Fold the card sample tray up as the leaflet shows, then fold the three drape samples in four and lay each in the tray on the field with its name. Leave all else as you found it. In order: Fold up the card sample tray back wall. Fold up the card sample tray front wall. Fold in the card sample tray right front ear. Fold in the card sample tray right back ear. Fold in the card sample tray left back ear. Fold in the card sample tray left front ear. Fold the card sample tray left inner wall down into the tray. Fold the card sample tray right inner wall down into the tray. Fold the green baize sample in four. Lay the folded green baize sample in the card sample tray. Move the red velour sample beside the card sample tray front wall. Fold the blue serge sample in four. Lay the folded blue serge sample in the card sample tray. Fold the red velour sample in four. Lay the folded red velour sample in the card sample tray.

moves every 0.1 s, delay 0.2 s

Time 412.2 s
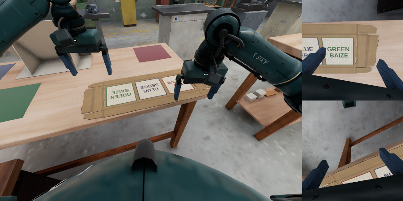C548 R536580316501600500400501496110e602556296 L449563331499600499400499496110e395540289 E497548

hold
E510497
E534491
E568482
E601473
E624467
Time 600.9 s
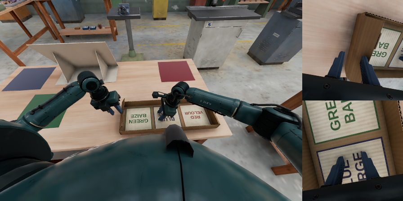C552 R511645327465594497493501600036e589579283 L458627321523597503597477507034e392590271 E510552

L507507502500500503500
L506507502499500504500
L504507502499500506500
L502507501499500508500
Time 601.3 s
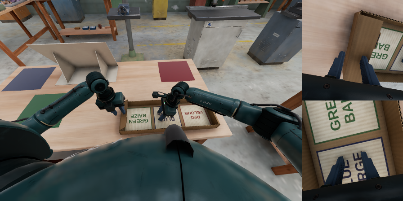C552 R511645327465594497493501600036e589579283 L461629321517599503598483507034e396592274 E510552

L500507501499500509500
L498507501499500509500
hold
L497504501
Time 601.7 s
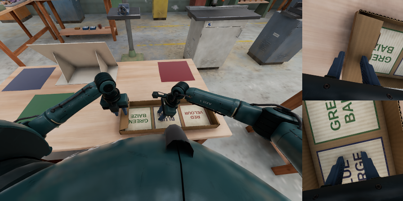C552 R510645327465594497493501600036e588579283 L462631322506600502600494506035e401594278 E510552

hold
hold
hold
L498504501
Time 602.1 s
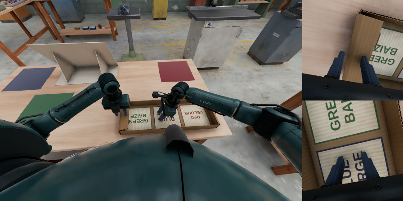C552 R510645327465594497493501600036e588579283 L462631322502600502600498506035e402594279 E510552

L498506501
L498508501
L498508501
L498507501
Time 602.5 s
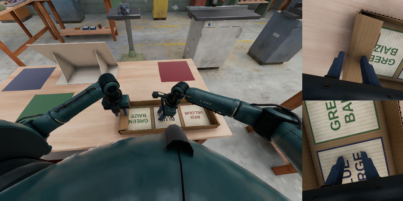C552 R510645327465594497493501600036e588579283 L462632322502600502600498506035e402594279 E510552

L498507501
L498508501
L499508501
L499509501
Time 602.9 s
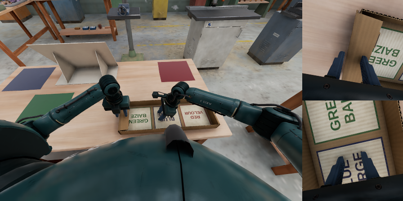C552 R511645327465594497493501600036e588579283 L462634322502600502600498506035e402594279 E510552

L499509501
L498509501
L498509501
L498509501
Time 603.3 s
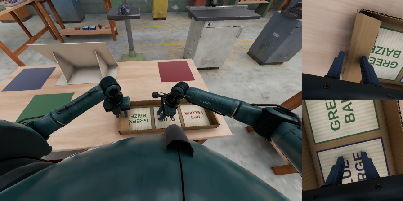C552 R510645328465594497493501600036e588579283 L462636322502600502600498506035e402595278 E510552

L499510501
L499510501
L498509500
L497508500
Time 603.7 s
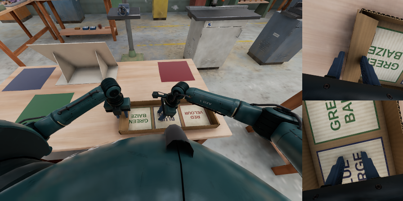C552 R510645328465594497493501600036e588579283 L462638322502600502600498506035e402595278 E510552

hold
hold
hold
L497506500499500502486
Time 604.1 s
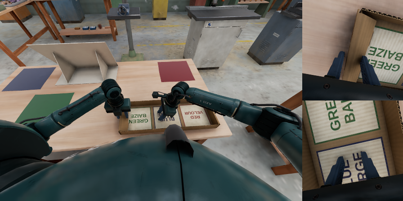C552 R510645327465594497493501600036e588579283 L462639322502600502600498507035e402595278 E510552

L496508500
L496508500
L494507499
hold
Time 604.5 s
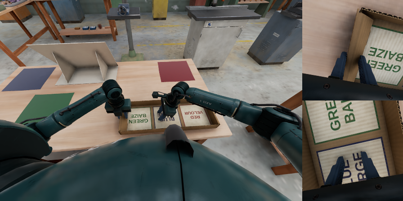C552 R510645327465594497493501600036e588579283 L462640322501600502600499507023e402596278 E510552

hold
L497504500
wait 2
L496501500500500500479
L496499500
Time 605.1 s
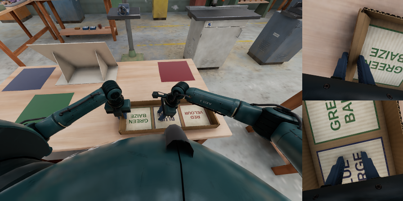C552 R510645327465594497493501600036e588579283 L462640322501600502600499507021e402596277 E510552

L495499500
L496498500
L496499500499500502500
hold
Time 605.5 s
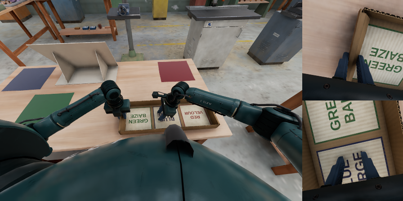C552 R510645327465594497493501600036e589579283 L462640321503600502600497507018e401595276 E510552

hold
hold
hold
hold
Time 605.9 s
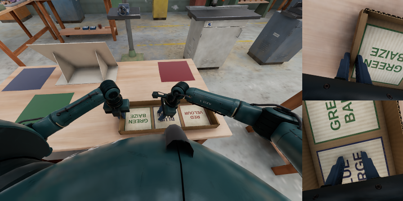C552 R510645327465594497493501600036e588579283 L461640321503600502600497507013e401595276 E510552

hold
hold
hold
hold
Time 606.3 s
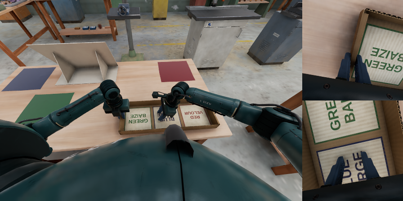C552 R510645327465594497493501600036e588579283 L461639321502600502600498507011e401595277 E510552

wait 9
L501503500
L501505500
L501507500
L501509500
L501511500
hold
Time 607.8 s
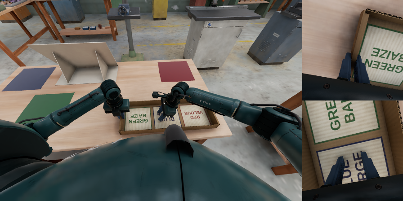C552 R510645328465594497493500600036e588579283 L460640322501600502600499507008e401595277 E510552

L501512500
hold
hold
hold
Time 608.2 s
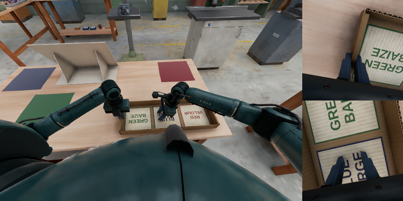C552 R510645328465594497493500600036e588579283 L460640322501600502600499507009e401595277 E510552

hold
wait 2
L501511500500500499504
hold
hold
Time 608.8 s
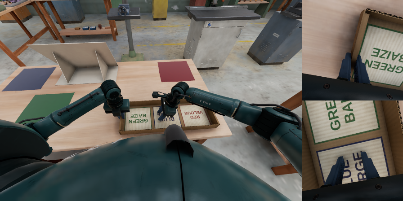C552 R510645328465594497493500600036e588579283 L460640322500600502600499507009e401595277 E510552

L501510500499500500504
hold
hold
hold
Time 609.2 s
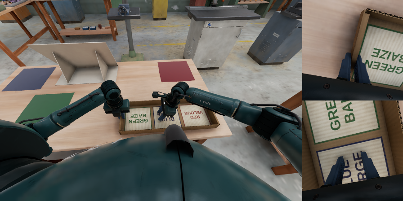C552 R510645328465594497493500600036e588579283 L460640322501600502600499507009e401595277 E510552

hold
hold
hold
hold
L501508500499500499507
L501507500
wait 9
L501507500500500500514
L502507500500500500503
hold
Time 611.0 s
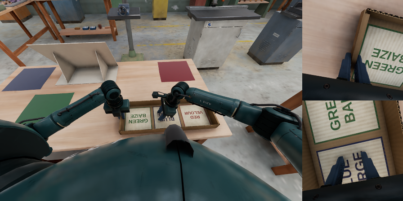C552 R510645328465594497493500600036e588579283 L461640322501600502600499507009e401595277 E510552

hold
hold
hold
hold
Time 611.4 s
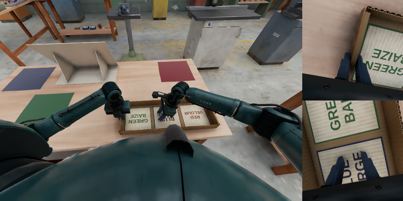C552 R510645327465594497493501600036e589579283 L461642321501600502600499507012e402596277 E510552

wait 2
L501499501500500500513
L500497501
L500488501
L499479500
L499475500
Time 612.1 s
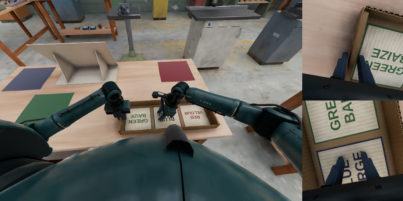C552 R510645327465594497493501600036e588579283 L461641321501600502600499507026e401595277 E510552

L498478500e494489509
L494487501e490487507
L490496501499500500500e488488502
L492502501
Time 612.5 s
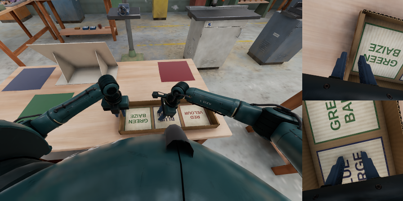C552 R510645327465594497493501600036e588579283 L461632321501600502600499507026e400592279 E510552

L496505501
hold
hold
L500501501
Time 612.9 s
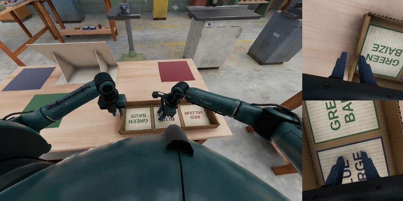C552 R510645327465594497493501600036e589579283 L458631321501600501600499507026e397589279 E510552

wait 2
L500503501
L499505501
L499506500
L500506500
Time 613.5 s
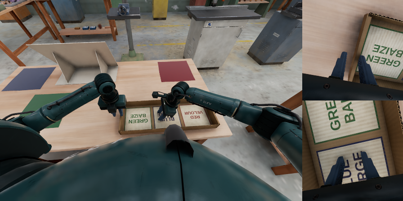C552 R510645327465594497493501600036e589579283 L458632321501600501600499507026e397589279 E510552

L500506501
L500507501
L499508501
L499509501
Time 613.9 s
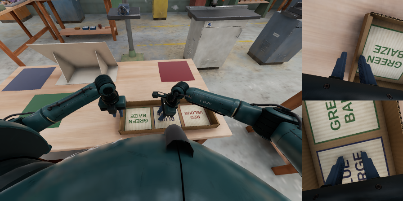C552 R510645328465594497493500600036e588579283 L458633321501600501600499507025e397589279 E510552

hold
hold
hold
hold
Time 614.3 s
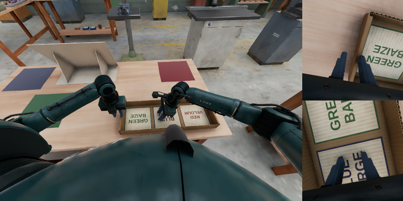C552 R510645328465594497493500600036e588579283 L458634321502600501600498507025e396590279 E510552

hold
R501500499 L499502501500500501540
R501490499 L499495501500500501540
R500474500 L503483501500500501540
R499460500 L509471500500500501540e505491515
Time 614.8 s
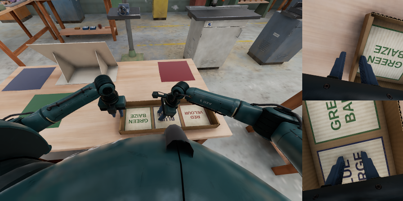C552 R511644327465594497493501600036e589579283 L457633321502600501600498507034e396589278 E510552

R499453499 L522468501500500500540e511485527
R500454499 L533471503500500500540e518482535
R501463500 L534478503500500500540e520484533
R501474500 L527485502500500500535e518488525
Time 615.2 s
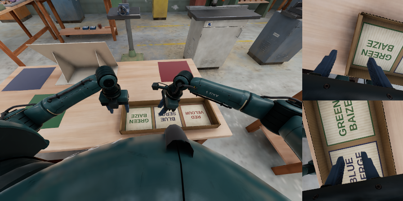C552 R510628326465594497493501600036e592573285 L464622321501600501600499507070e398586284 E510552

R500486500 L515492501e511494513
Le504498504
hold
hold
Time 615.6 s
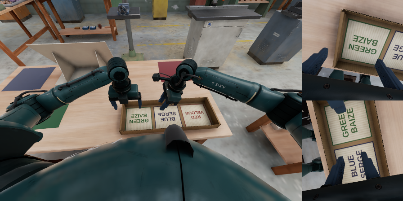C552 R511618326465594497493501600036e593568286 L473617322501600501600499507106e405581295 E510552

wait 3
B501501502
R500500500 B501503503
B502504504
B502505505
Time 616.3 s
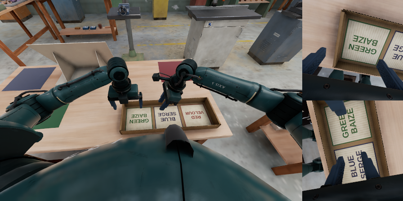C552 R511618327465594497493501600036e593568286 L473617322501600502600499507110e405581295 E510552

B502506507
B502507508
B503507508
B504508509
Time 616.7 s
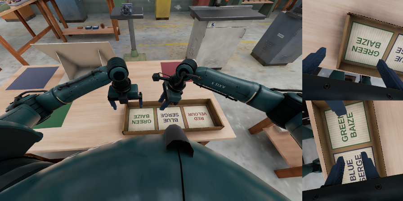C552 R511618326465594497493501600036e593568286 L473617322501600501600499507110e406581295 E510552

B504509510
B504510511
B504510511
B504510511
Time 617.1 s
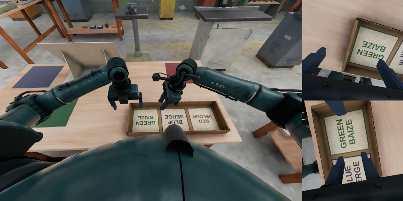C552 R511618326465594497493501600036e594568285 L473617322501600501600499507110e406581295 E510552

B504510511
B504510511
B504510512
B504510511
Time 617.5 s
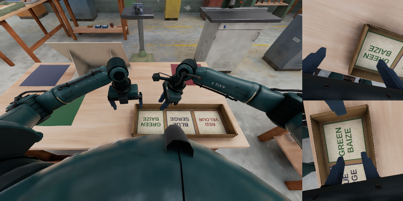C552 R511618326465594497493501600036e594568285 L473617322501600501600499507110e406581295 E510552

B504510511
B503509510
B503508510
B503508509
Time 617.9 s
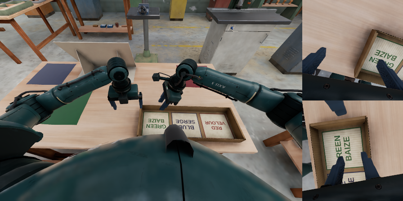C552 R511618326465594497493501600036e594568285 L473617322501600501600499507110e406581295 E510552

B503507508
B503506507
B502505506
B502504505
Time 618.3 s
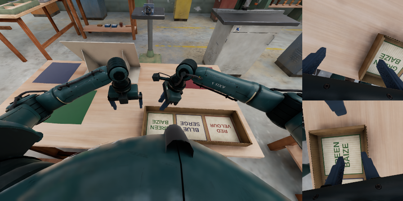C552 R511618326465594497493501600036e594568285 L473617322501600501600499507110e406581295 E510552

B501503503
B501502502
hold
hold
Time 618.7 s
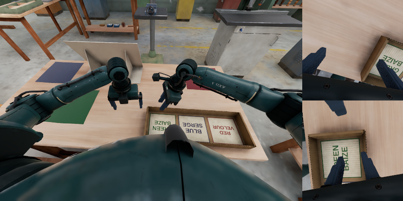C552 R511618326465594497493501600036e593568286 L473617322501600501600499507110e405581295 E510552

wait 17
R500499500 L500499500
Re500503501 Le501504502
Re501505502 Le501507503
Re501507502 Le501509504
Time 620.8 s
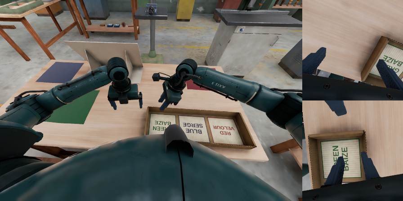C552 R511618326465594497493501600036e593568286 L473616322501600501600499507110e405581295 E510552

Re501508502 Le502510505
Re501509502 Le502511505
Re501510503 Le503512506
Re500510503 Le503513507
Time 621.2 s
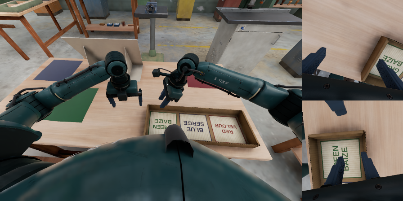C552 R511612326465594497493501600036e593565287 L473611322501600502600499507110e406578296 E510552

Re500512503 Le504515507
Re500511503 Le504513507
Re500511503 Le502509508
Re500510503 Le500505509
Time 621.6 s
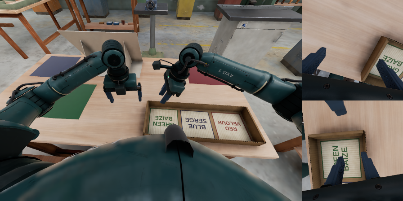C552 R511604326465594497493501600036e594561288 L473602322501600502600499507110e407576299 E510552

Re499511503 Le499503509
Re499511503 Le499502508
Re499510503 Le499502507
Re499508502 Le499502505
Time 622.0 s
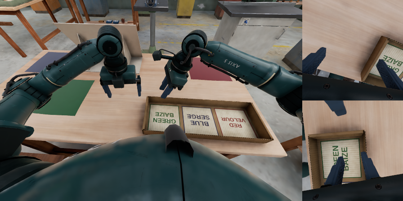C552 R511595326465594497493501600036e594556289 L473593322501600502600499507110e407570302 E510552

R500501500e499506501 L500501500e499501503
Re500504501 Le499500502
hold
hold
